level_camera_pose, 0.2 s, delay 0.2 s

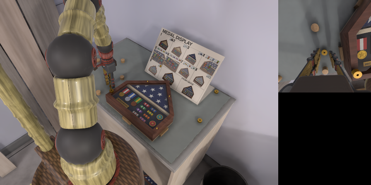R -176 859 854, 0 100 0, 58 0 -82, 33. Base. Camera 909, 0 74 67, 100 0 0
R456715464500600500558500418033 B500500500

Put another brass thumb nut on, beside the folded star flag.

R456719464500600501558501418019
